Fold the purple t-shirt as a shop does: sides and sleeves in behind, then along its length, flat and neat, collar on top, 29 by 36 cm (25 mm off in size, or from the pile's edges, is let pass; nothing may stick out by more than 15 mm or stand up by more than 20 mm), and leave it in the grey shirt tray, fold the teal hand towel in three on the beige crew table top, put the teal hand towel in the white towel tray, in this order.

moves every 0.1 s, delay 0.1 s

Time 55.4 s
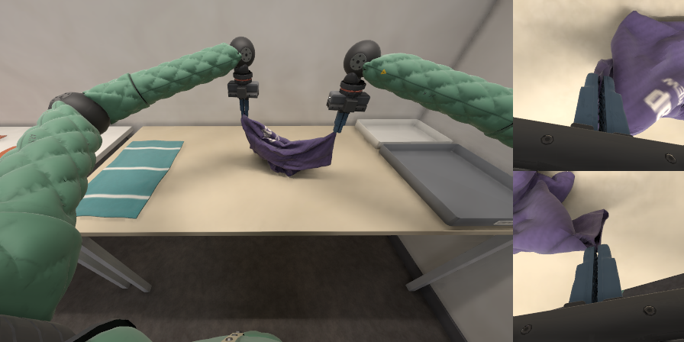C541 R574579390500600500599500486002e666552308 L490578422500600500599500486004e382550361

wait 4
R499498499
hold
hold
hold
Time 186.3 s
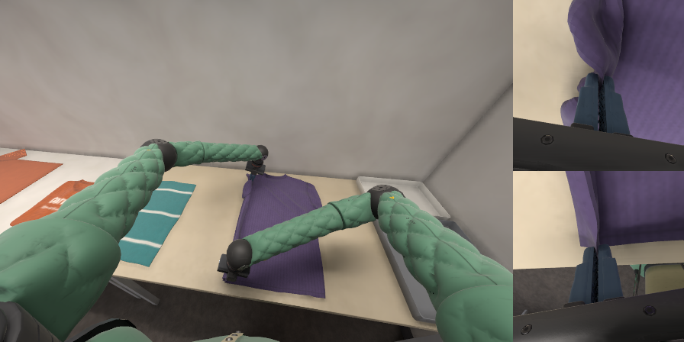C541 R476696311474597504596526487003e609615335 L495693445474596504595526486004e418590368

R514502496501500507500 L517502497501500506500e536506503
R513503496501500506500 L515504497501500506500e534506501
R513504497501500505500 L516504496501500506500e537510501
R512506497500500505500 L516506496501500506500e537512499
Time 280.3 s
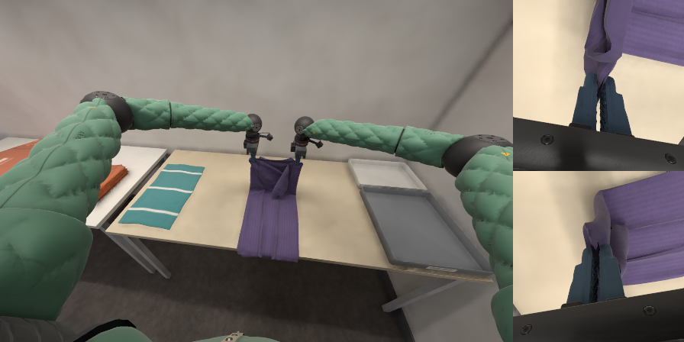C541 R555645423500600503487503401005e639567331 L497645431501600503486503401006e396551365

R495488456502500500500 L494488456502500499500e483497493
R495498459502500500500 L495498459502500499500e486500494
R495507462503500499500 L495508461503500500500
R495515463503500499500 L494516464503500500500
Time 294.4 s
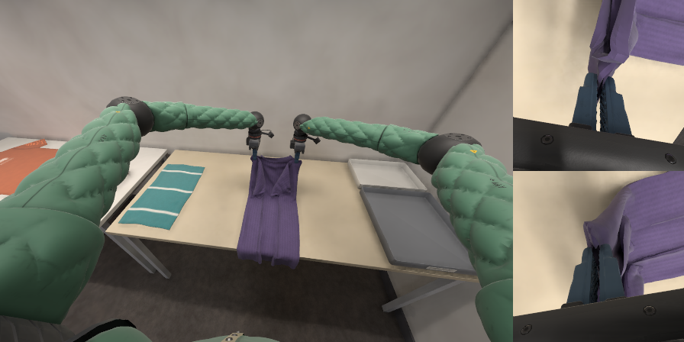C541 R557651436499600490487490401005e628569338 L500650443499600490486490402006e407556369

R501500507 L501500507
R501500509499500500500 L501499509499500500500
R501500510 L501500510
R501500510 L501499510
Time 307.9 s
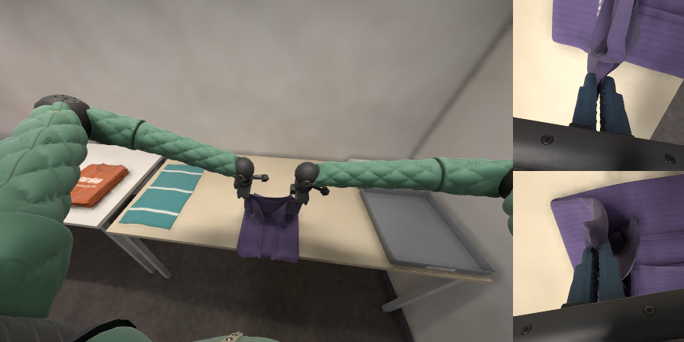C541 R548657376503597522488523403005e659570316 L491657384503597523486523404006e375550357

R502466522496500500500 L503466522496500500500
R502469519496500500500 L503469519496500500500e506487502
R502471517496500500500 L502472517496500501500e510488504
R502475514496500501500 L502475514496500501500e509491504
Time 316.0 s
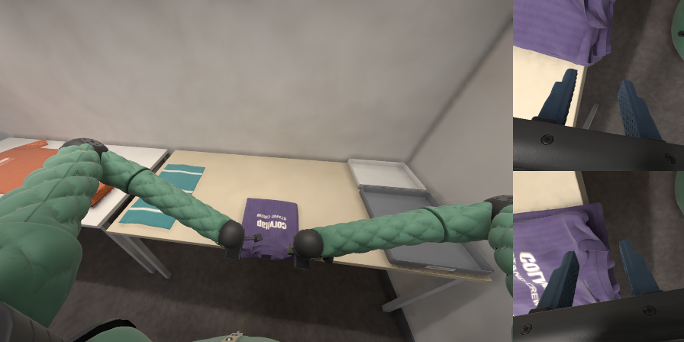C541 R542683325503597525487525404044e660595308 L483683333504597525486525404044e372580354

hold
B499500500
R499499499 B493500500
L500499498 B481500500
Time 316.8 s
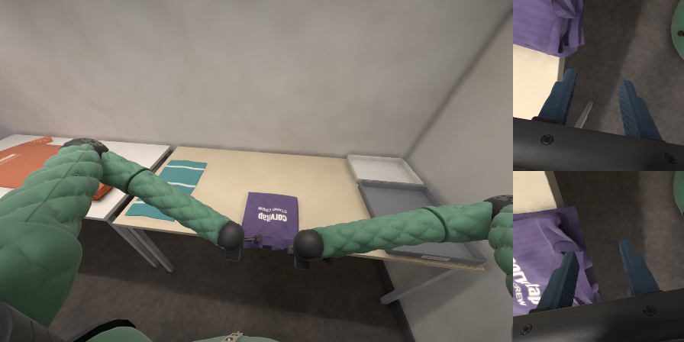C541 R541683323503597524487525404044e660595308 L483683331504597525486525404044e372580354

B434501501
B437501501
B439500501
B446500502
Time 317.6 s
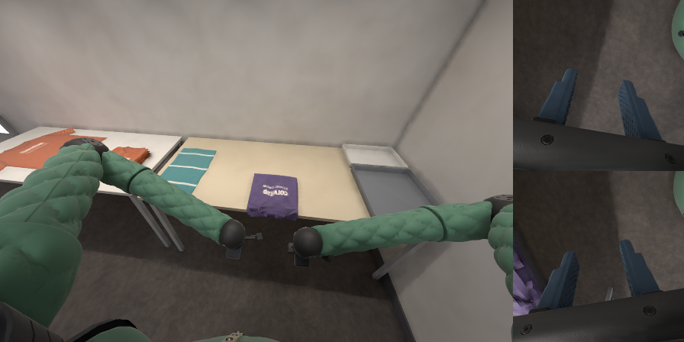C541 R542683327503597525487525404044e661595311 L484683335504597525486526404044e372580357

hold
hold
hold
hold
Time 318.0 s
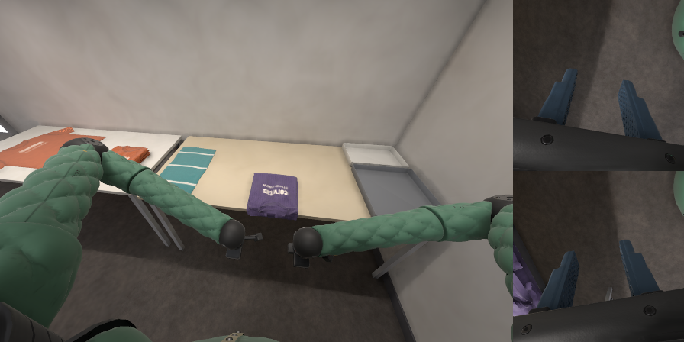C541 R542683325503597524487524404044e660594307 L483684333504597525486525404044e372580353

hold
hold
hold
hold
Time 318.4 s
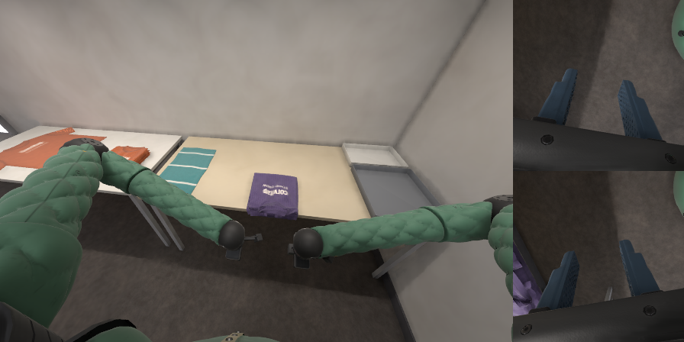C541 R542683325503597525487525404044e660595308 L483683333504597525486525404044e372580354

hold
R500500499 L500500499
R500504498e500505500 L500504498e500505500
R500512498e500513501 L500512498e500513500
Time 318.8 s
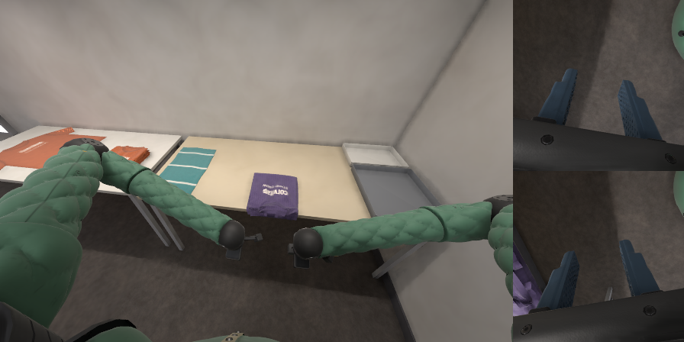C541 R542683325503597524487525404044e660595307 L483683333504597525486525404044e372580353

R500521499e500521501 L500521499e501521501
R500526500e499525501 L500526500e501524500
R500527500e499525500 L500527499e501525500
R500524499e499523500 L499524499e501523500
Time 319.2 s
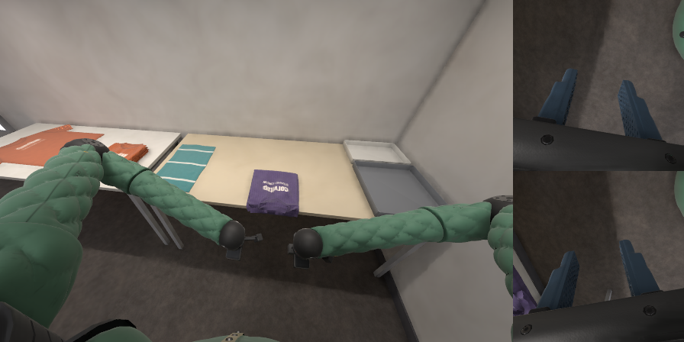C541 R542684326503597524487525404044e660594308 L484684333504597525486525404044e372579354

R500520498e500521500 L499520499e500521500
R500519498e500521501 L500519499e500520500
R500514498e500518502 L500514498e500517501
R500507499 L500507499
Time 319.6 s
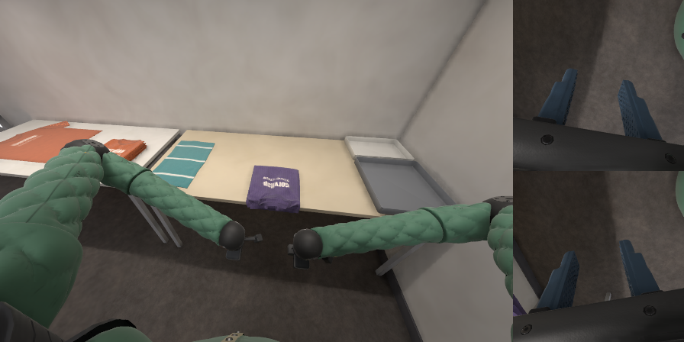C541 R542684325503597524487525404044e660594308 L483684333504597525486525404044e372580354

hold
hold
L500500498
R499499499
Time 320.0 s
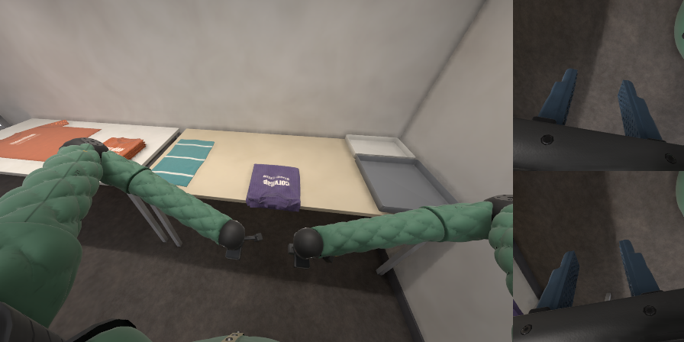C541 R542683325503597524487525404044e660594308 L483683333504597525486525404044e372580354

hold
R499499499
R498500497499500501500
R496501495498500503500
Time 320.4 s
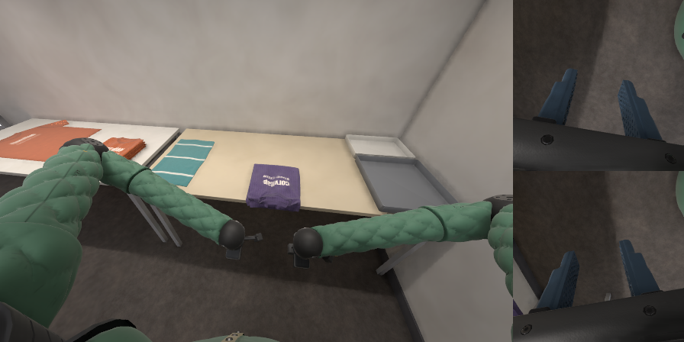C541 R541683325503597524487525404044e660595308 L483683333504597525486525404044e372580354

R493502493496500504500e500500500
R491503490495500505500e500499501
R488503488494501507500e500499500
R485503486493501509500e501500499
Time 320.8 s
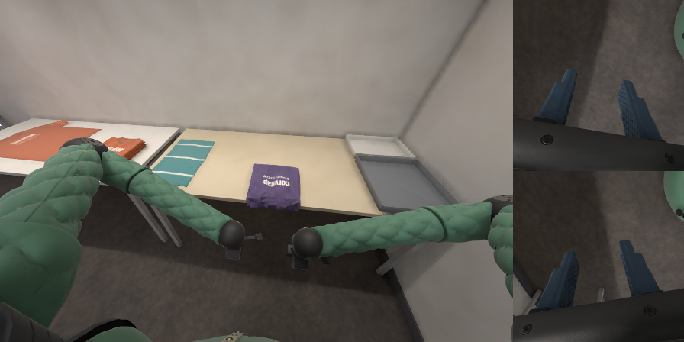C541 R538684322497598519486518403044e660595308 L483683333504597525486525404044e372580354

R482502484491501510500e501501499
R480501482490502512500e501501498
R478499481489503513500e502500498
R476498480488504515500e502500498
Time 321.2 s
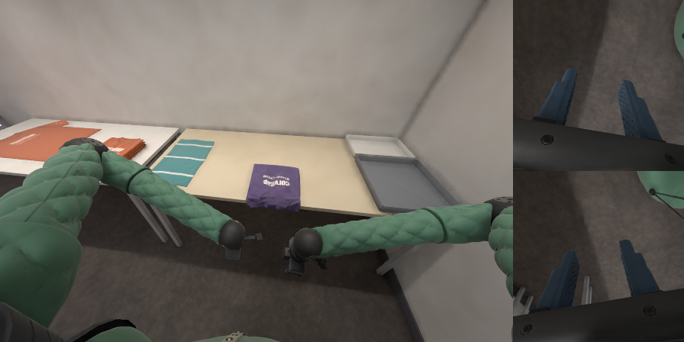C541 R531685316482598506482503402044e661596307 L483683333504597525486525404044e372580354

R473495480487504516500e502501498
R471492480486506518500e502501497
R469488481486507519500e502501497
R469484484485509520500e502500497
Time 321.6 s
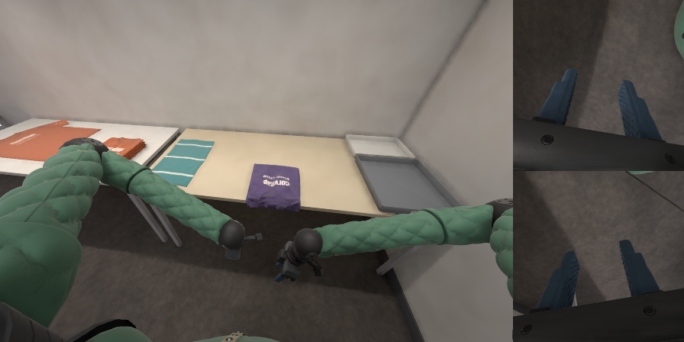C541 R520683308460591491476480405044e661596306 L483683333504597525486525404044e372580354

R468480488485510521500e502500497
R469477492485512521500e502501497
R469474497485514521500e502502497
R470471503485516522500e502502497
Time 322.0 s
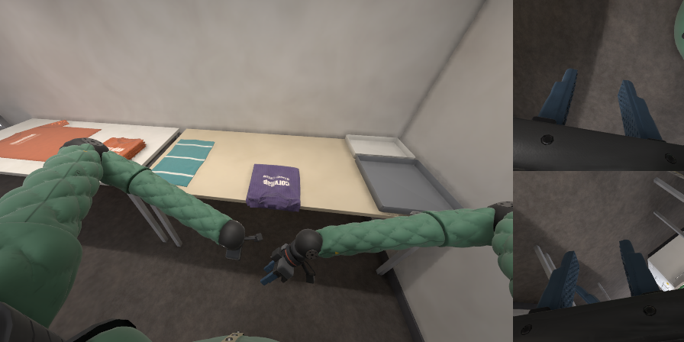C541 R506675304434572482472453416044e662597305 L483683333504597525486525404044e372580354

R473469510485518522500e502501497
R476468517485520522500e502502497
R480467523486521522500e501503497
R484469529486523521500e501504497
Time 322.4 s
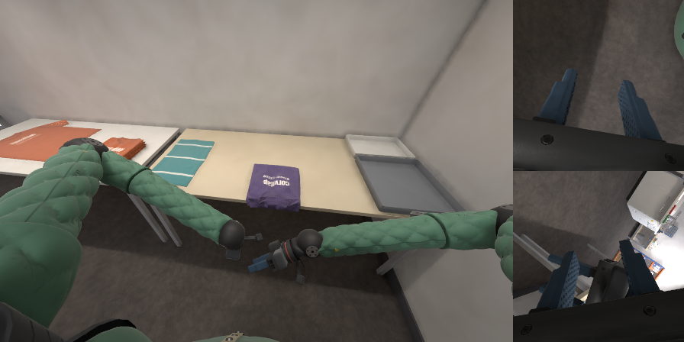C541 R496663310412545489471429436044e663598303 L483683333504597525486525404044e372580354

R490471536486526520500e501504497
R496475541487527518500e501508494
R502479542487528517500
R507483541487528516500e501513492
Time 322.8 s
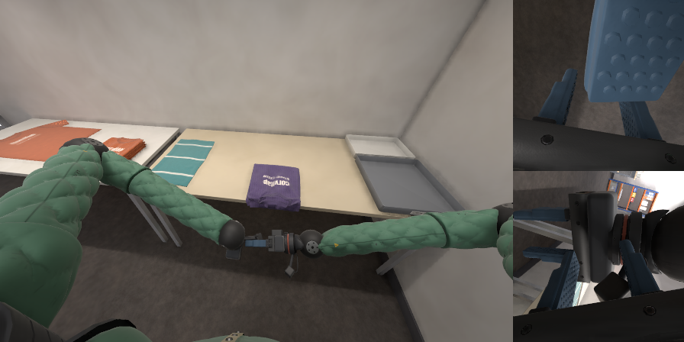C541 R494653326404521517474411462044e663597303 L483683333504597525486525404044e372580354

R513489539487528514500e500511495
R517495536488529513500e499509498
R520501531488528511500e497509499
R522504526489527509500e496508501
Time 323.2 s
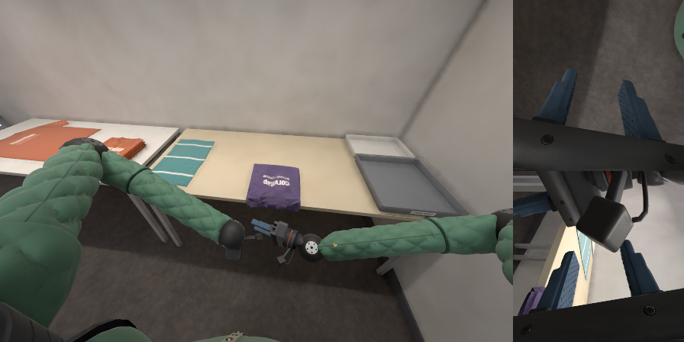C541 R500650342414509551483402488044e663600301 L483683333504597525486525404044e372580354

R525509521489526508500e495508502
R527512516489526507500e495507503
R529514512490525505500e494506504
R530516508491524503500e494506504
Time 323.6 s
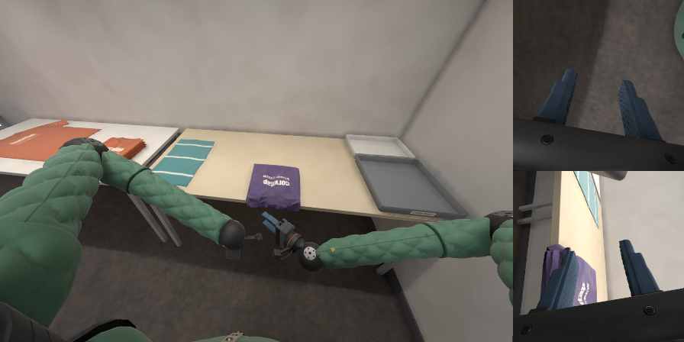C541 R510654351437511577492401508044e662603301 L483683333504597525486525404044e372580354

R531518505491523502500e494506504
R532518501492523501500e494507503
R531517498493521500500e494506503
R530517496493520499500e495505504
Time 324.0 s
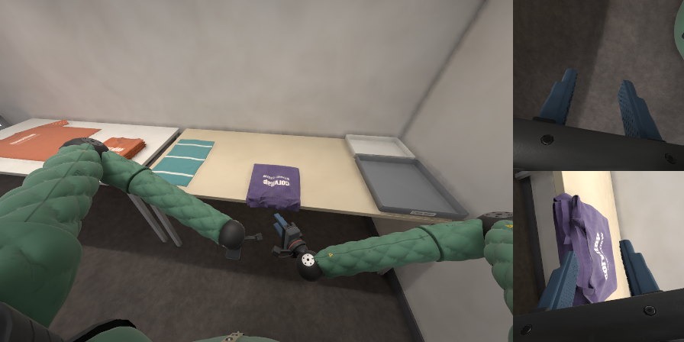C541 R523661353463520591499402521044e661605302 L483683333504597525486525404044e372580354

R529516494493518499500e495504503
R527514492494517498500e495504503
R525512490495515497500e495503503
R523511489496514497500e496504503
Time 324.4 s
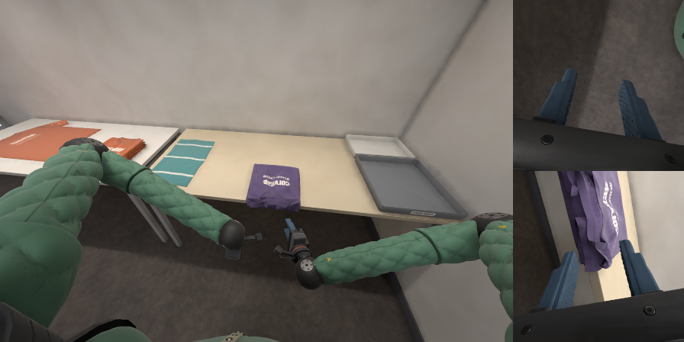C541 R535668351487529595504405530044e659607303 L483683333504597525486525404044e372580354

R521510489496512497500e496503503
R518507490497511497500e497502503
R516505491497509497500e497501502
R513504492498507498500e498501501
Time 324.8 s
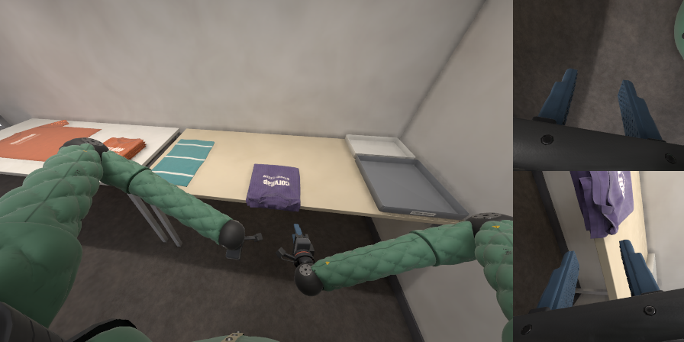C541 R544672347504534594505406534044e658608304 L483683333504597525486525404044e372580354

R510503494498506498500e498502501
R507502495499504498500e498501502
R504501496499503499500
hold
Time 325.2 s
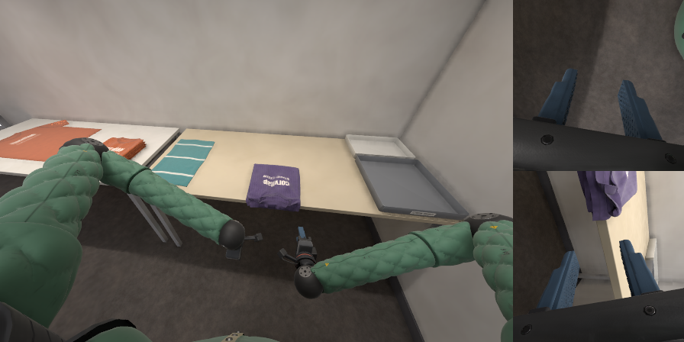C541 R548674345512536593505407536044e657608304 L483683333504597525486525404044e372580354

hold
hold
R500500501501500500504e501502497 L501500502503500500503
R500501503502500500507e501506494 L502500506506500499506
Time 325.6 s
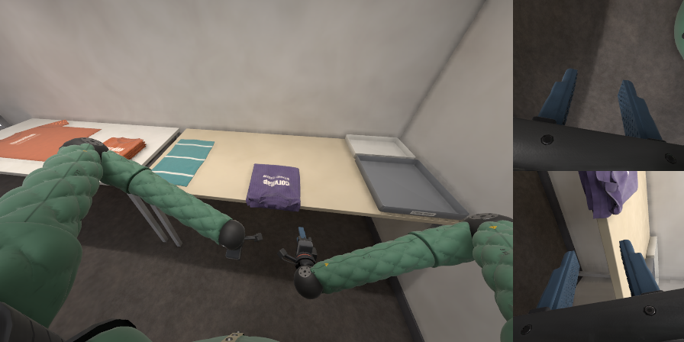C541 R548674345513536592505407536044e657609304 L484683333504597525486526404044e372580354

R500502505502500499500e500506496 L502501509508500499500
R500502506503500499507e499503500 L502501511509500499504
R500502507503500500500 L503501513511500498500
R500503507503500500504 L503501514512500498503
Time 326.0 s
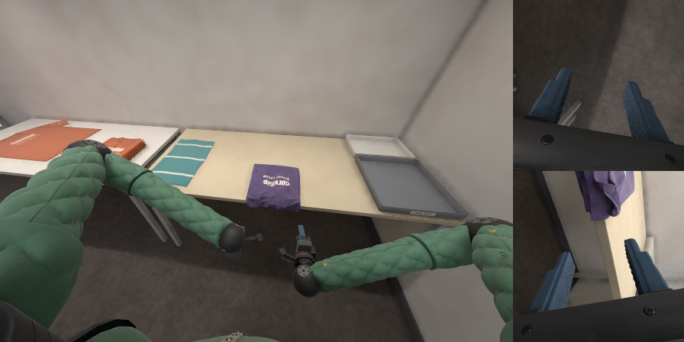C541 R548675347513533593504406533053e657611303 L484684338505593536487537408054e373582354

R499504508504500499500 L503502515513500498500
R499504508504500499503 L504502517514500498503
R500505509504500500500 L504502518515500498500
R500505510504500500503 L504501518515500498503
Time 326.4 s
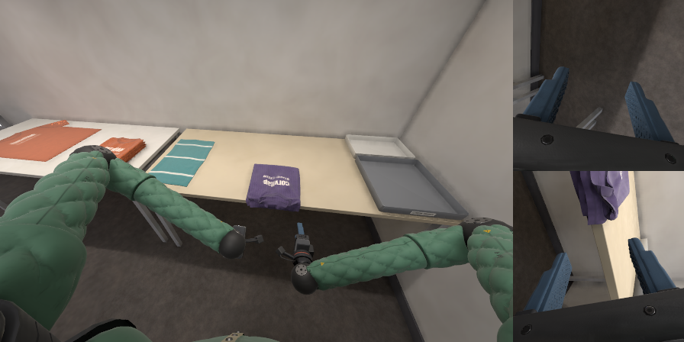C541 R548677351514528595504404528060e656613303 L486685345508584553488554416060e374586354

R500505510505500499500 L504501518516500498500e503519496
R499505510505499499504 L504502519517500498504e498525492
R500505510505499499500 L504502519517500497500e500524492
R499505511505500499503 L504501520517500497503
